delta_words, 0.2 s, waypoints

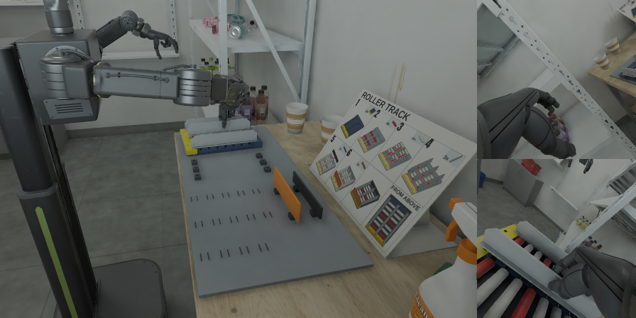R -57 466 1178, -8 100 5, -24 -7 97, 0, tips 12 34 104, 20 44 105, 5 44 104, -9 36 47, -18 35 43. L -310 262 1510, 29 95 8, -92 30 -26, 63, tips 12 -1 104, 20 -77 105, 5 -77 106, -8 -34 56, -18 -33 50. Base. Camera 541, 0 46 89, 100 0 0

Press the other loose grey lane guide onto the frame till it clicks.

R down 4 tipaway 0t506533480i495481489m500483489r500500500l501499501 L right 0 open 1t500501500i500499500m500500500r500500499l500500500 B500500500
